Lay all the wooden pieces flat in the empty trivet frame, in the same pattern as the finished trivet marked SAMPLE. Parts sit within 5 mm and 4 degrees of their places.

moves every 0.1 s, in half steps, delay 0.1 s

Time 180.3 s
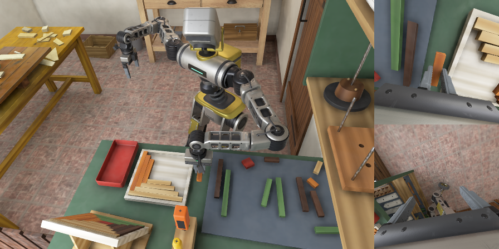C545 R407718578500600500527500596110e451677634 L493743417500600501401500516021e565687411

L405500517
L406502514499502501500e404502497
L406502511
L407500516
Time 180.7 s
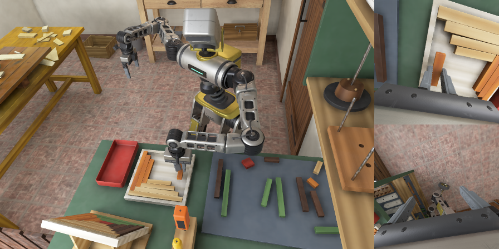C545 R407718578500600500527500596110e451678634 L472744420501600500402501518021e543689410

L407500519
L405504520499502501500
L408506520
L427508517
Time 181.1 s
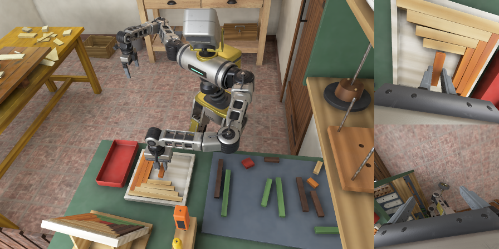C545 R407718578500600500527500596110e451677634 L451745424501600500402501519021e523689416

L451512511
L476514506
L494512502
L500508500
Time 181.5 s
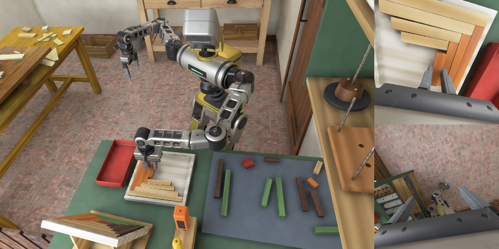C545 R407718578500600500527500596110e451677634 L445747426500600500402500519021e516690419

hold
hold
hold
L500506500501500499500
L501510499
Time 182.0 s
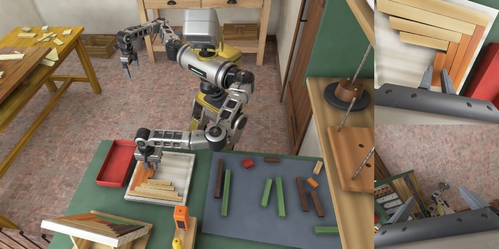C545 R407718578500600500527500596110e451677634 L445748426500600500402500519021e516691419

L501512499
L499512499
L497508500
L493504501
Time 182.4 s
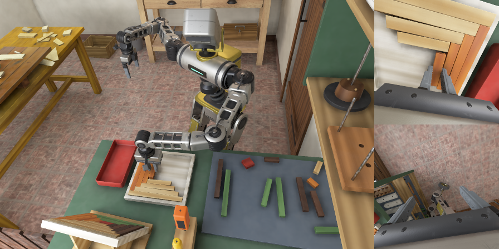C545 R407718578500600500527500596110e451677634 L444751426501600501402501519021e516692420

L493500501
L493498501
hold
hold
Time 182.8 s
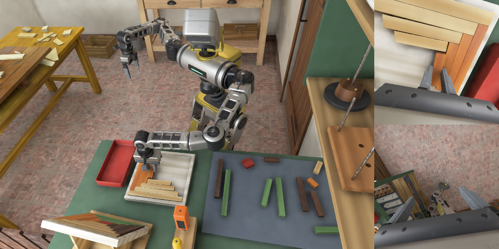C545 R407718578500600500527500596110e451677634 L443751426501600500402501519021e515692420

L497500500500498503500
hold
hold
L497500497
L498502494
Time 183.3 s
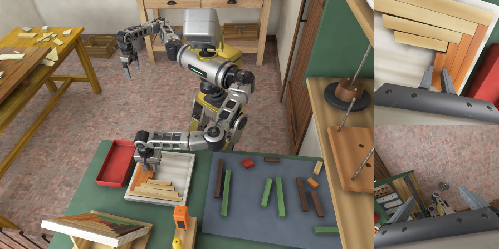C545 R407718578500600500527500596110e451677634 L443751426501600500402501519021e515692420

L498502494
L498500494
hold
hold
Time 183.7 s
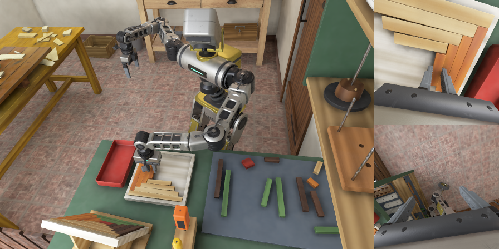C545 R407718578500600500527500596110e451677634 L443751425500600501402500518021e515692420

L499500499
hold
L499500499500500500515
L499500499500500500509
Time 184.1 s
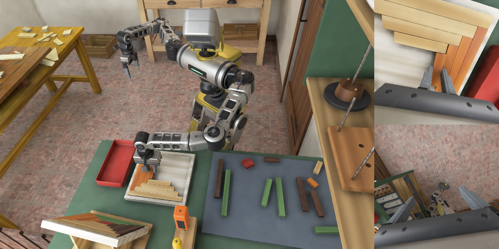C545 R407718578500600500527500596110e451677634 L443751425500600500402500518021e515692420

hold
hold
hold
hold
L501494501
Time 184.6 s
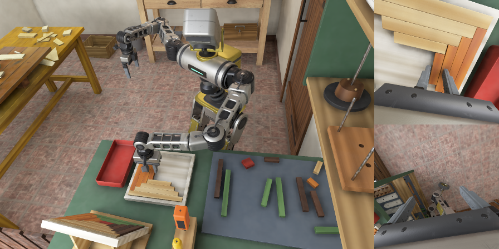C545 R407718578500600500527500596110e451677634 L443751425500600500402500518030e515692420

L501488501
L500480500
L503478497500500500506
L522482494
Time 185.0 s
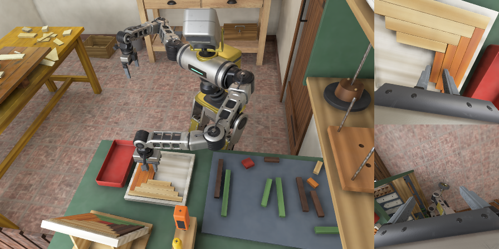C545 R407718578500600500527500596110e451677634 L443748425500600500402500518030e515690420

L545488490500502500500
L570494486500506500500
L589496483500506500500
L596498482501506499500
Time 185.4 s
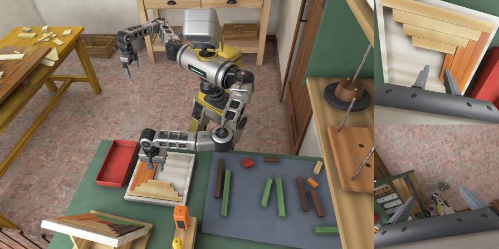C545 R407718578500600500527500596110e451677634 L455745422500600500402500521036e530690413

L596500482501506499500
L597500486501506499500
L599498487500508500500
L601500488500508500500
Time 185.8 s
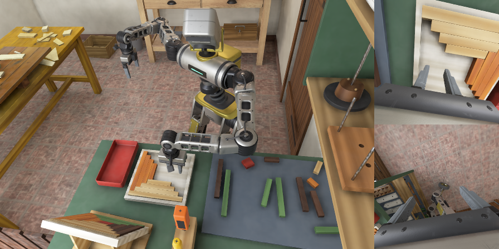C545 R407718578500600500527500596110e451677634 L477745419500600500403500526036e552689410

L603502489501506499500
L598500490501506499500
L596498490500506497500
L597498489500506497500
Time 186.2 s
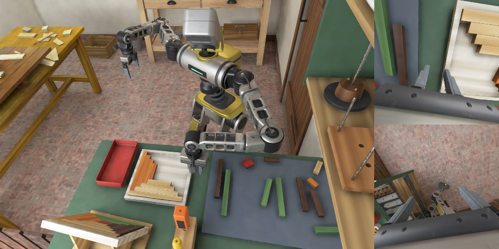C545 R407718578500600500527500596110e451677634 L499745416500600500405500531036e574687413

L597500489500506500500
L597500494500506500500
L597500497501508499500
L595498496500508500500
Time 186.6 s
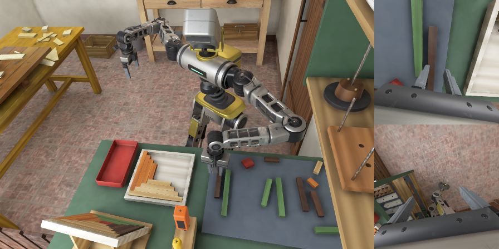C545 R407718578500600500527500596110e451677634 L521745414500600500406500535036e595681423

L595498493500506500500
L594502494501506499500
L594504497501506499500
L598500499500506500500e558474580
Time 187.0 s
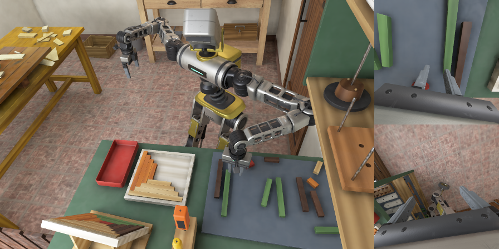C545 R407718578500600500527500596110e451677634 L542745413500600501409500540036e611674438

L601496496499506499500e553476584
L599498500500506500500e542476583
L597500504500506500500e533476580
L597498504500506500500e527478578
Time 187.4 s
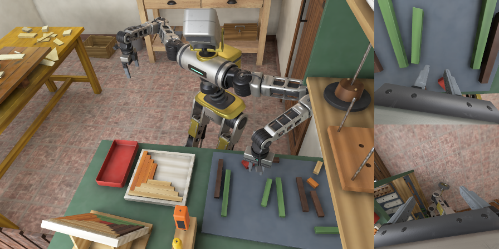C545 R407718578500600500527500596110e451677634 L564745413500600500410500545036e621669457

L599498506500506500500e520480573
L599498509500508497500e516484572
L599498509499508499500e510486566
L597500507500506500500e506492558
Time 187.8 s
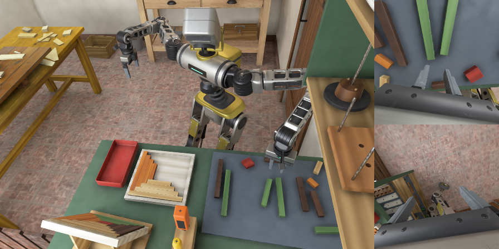C545 R407718578500600500527500596110e451677634 L586744415500600500413500549036e624665473

L597500504500506500500e504496547
L596502506500506500500e503500540
L596502509500506500500e501500534
L594504513501508499500e500504530
